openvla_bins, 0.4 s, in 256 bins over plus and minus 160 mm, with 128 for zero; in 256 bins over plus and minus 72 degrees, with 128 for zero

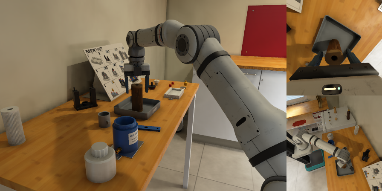R -29 -24 942, 0 94 33, 99 -5 13, 77. Camera 395, 0 -94 -33

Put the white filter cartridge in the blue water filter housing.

113 92 107 130 119 125 190
